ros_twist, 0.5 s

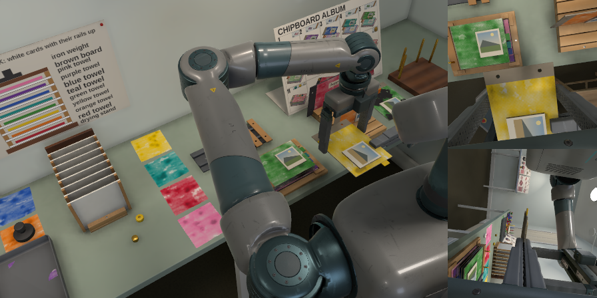R 389 -176 177, -19 98 0, 1 0 100, 1. L 439 -111 184, 0 0 -100, 19 -98 0, 120. Camera -182 380 966, 66 -18 -73, -33 -94 -7

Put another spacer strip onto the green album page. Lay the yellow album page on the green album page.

right_twist: {linear: {x: -0.001, y: 0.001, z: 0.000}, angular: {x: 0.00, y: 0.00, z: 0.00}}
right_gripper: {position: 0.016}
left_twist: {linear: {x: 0.001, y: -0.001, z: 0.000}, angular: {x: 0.00, y: 0.00, z: 0.00}}
left_gripper: {position: 0.113}
